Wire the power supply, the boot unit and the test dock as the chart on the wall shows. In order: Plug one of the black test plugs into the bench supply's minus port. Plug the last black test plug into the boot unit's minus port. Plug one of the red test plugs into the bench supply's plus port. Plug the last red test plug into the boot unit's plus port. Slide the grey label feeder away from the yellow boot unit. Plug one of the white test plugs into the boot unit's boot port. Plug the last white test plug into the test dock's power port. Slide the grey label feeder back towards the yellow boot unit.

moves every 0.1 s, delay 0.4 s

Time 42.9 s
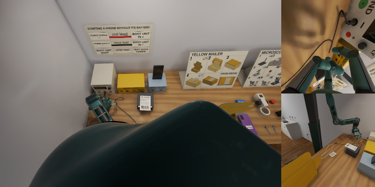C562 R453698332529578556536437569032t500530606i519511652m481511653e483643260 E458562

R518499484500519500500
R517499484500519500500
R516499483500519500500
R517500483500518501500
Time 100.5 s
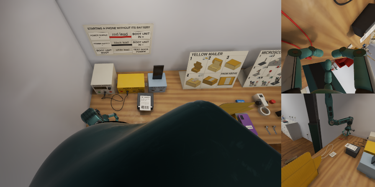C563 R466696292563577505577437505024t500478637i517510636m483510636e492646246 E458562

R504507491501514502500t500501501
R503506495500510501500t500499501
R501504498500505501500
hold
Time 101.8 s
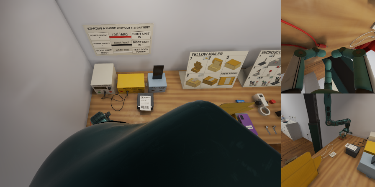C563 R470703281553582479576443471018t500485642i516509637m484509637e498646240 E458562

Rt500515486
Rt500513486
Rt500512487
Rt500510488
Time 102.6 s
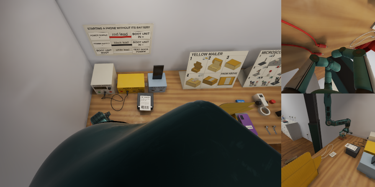C563 R470703281553582479576443471025t500525612i516509637m484509637e498646240 E458562

R497521501501501501500
R498523501501501502500
R499519501t500500498
R500513500t500499497
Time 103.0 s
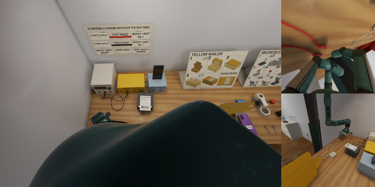C562 R470705281553582479577443470028t500529606i516509637m484510637e498646240 E458562

R500508500501500501500
R500505500
R500503499
Rt500501501
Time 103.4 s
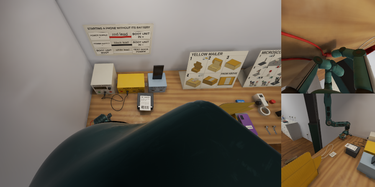C563 R469714281551583479577445469028t500529605i516509637m484510637e497646240 E458562

R500500500
Rt500501502
Rt500500502
Ri494496502m506496502
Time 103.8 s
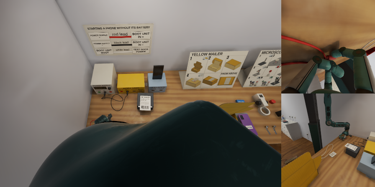C563 R469716281551584480578445468028t500528603i516509637m484510637e498646240 E458562

Rt500499498
Ri489494492m506496502
Ri490494491m507496500
Ri491495491m511494491
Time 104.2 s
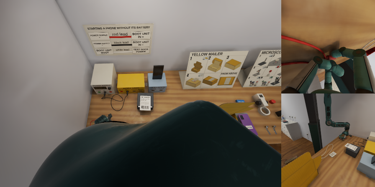C563 R469716281551584480578446468028t500529606i516509637m484509637e498646240 E458562

Ri492496493
Rt500501501m512493491
Ri492496494
Rt500501502
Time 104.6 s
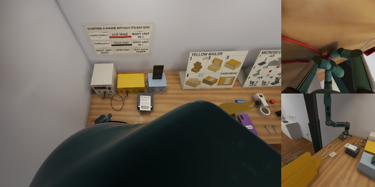C562 R469715282550584480578446468022t500528603i512507636m486508639e497646240 E458562

Rt500500502
Rt500500501
Rt500499498
hold
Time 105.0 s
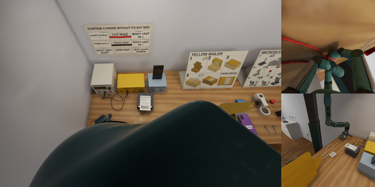C562 R469715282551584480578446468023t500529604i513507636m487508638e497646240 E458562

hold
R500499501
R500495501
R501490500
R501486500
R500486502500494500500
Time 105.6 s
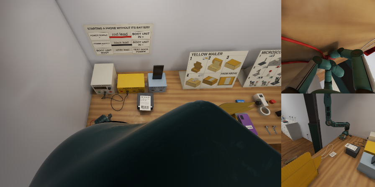C562 R469715281550584480578446468022t500528603i513507636m487508638e497646240 E458562

R498487504499488500500
R496488509499484500500
R494488515500482500500
R493489519500482500500
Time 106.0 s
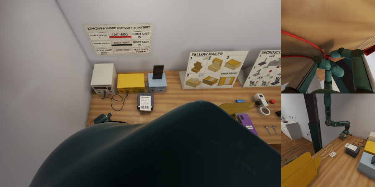C563 R469710282551584480578446469022t500528603i513508636m487507638e498646239 E458562

R493491520500482500500
R494493519500482500500
R493493519500482500500
R493493519500482500500
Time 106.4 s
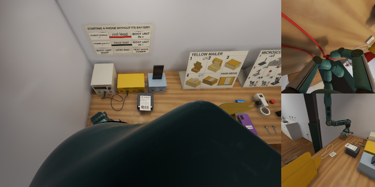C563 R467705287554584493583446490022t500528603i513508636m488507638e497646241 E458562

R493494520500482500500
R493495520500482500500
R493494520500482500500
R493495520500482500500
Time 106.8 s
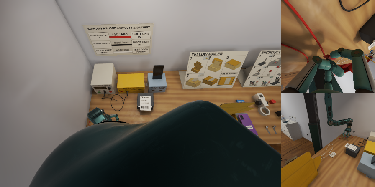C563 R464702296553584508583446513022t500528603i513508636m488507638e493646244 E458562

R493496521500482500500
R493496521500482500500
R493495521500482500500
R493496521500482500500
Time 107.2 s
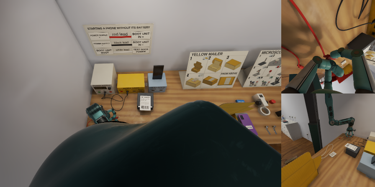C563 R461699305549584523576446535022t500528604i513508636m488507638e490645248 E458562

R493496521500482500500
R494496521500482500500
R494496521500482500500
R495497521500482500500
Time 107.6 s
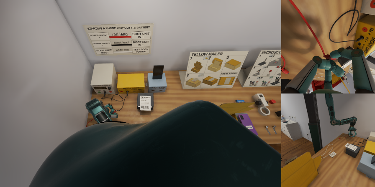C563 R458697315541584535564446555022t500528603i513508636m488507638e487645253 E458562

R495497521500482500500
R495497522500482500500
R494497522500482500500
R494497522500482500500
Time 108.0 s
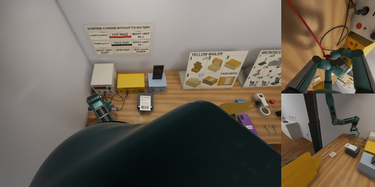C563 R455696325529584545546446571022t500528603i513508636m488507638e485643257 E458562

R495498521500481500500
R496499519500482500500
R496499518500483500500
R497500514500486500500
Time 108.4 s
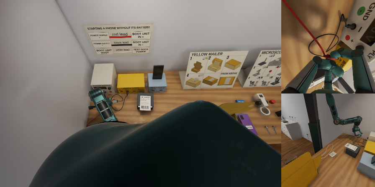C563 R452695335516584551525446581022t500528603i513508636m488507638e483642263 E458562

R498500509501490500500
R499500504501494500500
R500500501500498500500
hold
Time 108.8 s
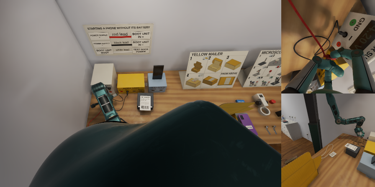C563 R450694343502584553503447584022t500528603i513508636m488507638e481640269 E458562

hold
R500505500498500500500
R499511501496500500500
R497517502495500500500
R495521503495500500500
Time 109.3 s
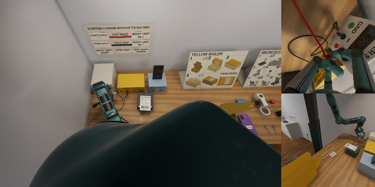C562 R449695345498584554496446584022t500528604i513508636m488507638e481639270 E458562

R494520507495500499500
R493517510495500499500
R495511511495500500500
R497505510
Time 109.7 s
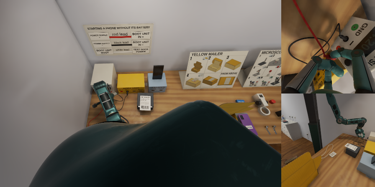C562 R449699345498587549496451587022t500528603i513508636m488507638e480638273 E458562

R499501507498500500500
R500499505499500500500
R500499504
R500500504
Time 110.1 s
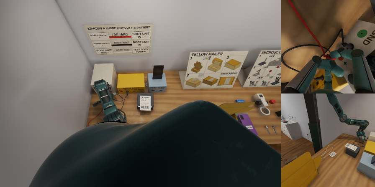C563 R446707349499590543496457590022t500528603i513508636m488507638e475632283 E458562

R500500504
R499500504
R499500504
R500499504
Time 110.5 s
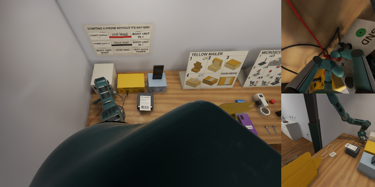C563 R446707351499591541496459591022t500528603i513508636m488507638e474629287 E458562

hold
hold
hold
Rt500500499i509505502m491505502
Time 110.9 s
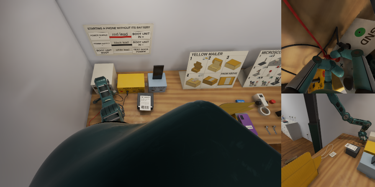C562 R445707353499591541496459591022t500528603i513508636m488507638e473627289 E458562

Ri512507507m488507507
Ri512507506m488507506
Ri498499503m499500504
Rt500500501i494496502m506496502
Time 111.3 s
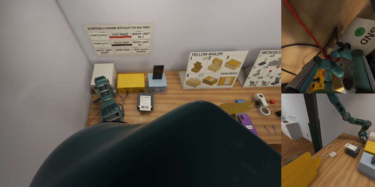C562 R445707353499591541496459591022t500528603i513508636m488507638e473627289 E458562

Ri494496502m506496502
Rt500501502i494496502m506496502
Rt500501502i494496501m503498502
Rt500501502i495497502m502499503
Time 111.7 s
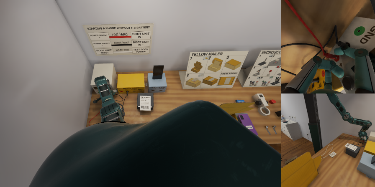C563 R445707353499591541496459591035t500528603i521512642m479512644e473627289 E458562

Rt500501502i498499503m499501503
Rt500500501i498499502m498501503
Ri498499503m497502504
Rt500499498i499500503m497502503
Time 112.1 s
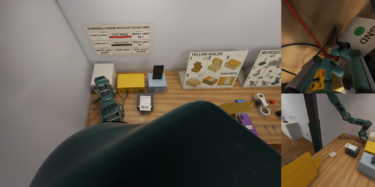C563 R445707353499591541496459591025t500529605i514508645m485508647e473627289 E458562

R500500500501500500500t500499497i502501503
R500500497507500501500i506504504
R500499494513500501500
R500498493516500501500
